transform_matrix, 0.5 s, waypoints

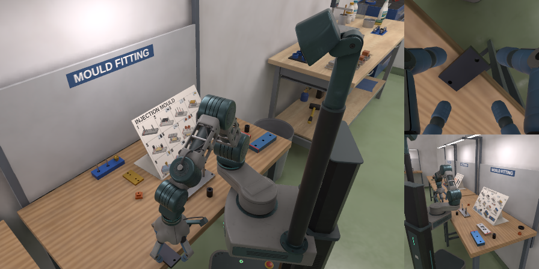R 337 230 936, 7 -5 -100, 54 84 0, 89, tips 0 -54 157, 54 0 157, 0 54 157, -55 0 158. Base. Camera 154 794 1819, 11 -80 -59, -99 -14 -1
matrix: -0.841 0.536 0.073 0.337 0.533 0.844 -0.051 0.230 -0.089 -0.004 -0.996 0.936; gripper: 0.089; thumb: 0.000 -0.054 0.157; index: 0.054 0.000 0.157; middle: 0.000 0.054 0.157; ring: -0.055 0.000 0.158
base: 0.000 0.000 0.000

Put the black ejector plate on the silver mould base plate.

matrix: -0.829 0.554 0.076 0.336 0.551 0.833 -0.052 0.231 -0.092 -0.001 -0.996 0.931; gripper: 0.092; thumb: 0.000 -0.057 0.158; index: 0.059 0.000 0.158; middle: 0.000 0.057 0.158; ring: -0.059 0.000 0.158
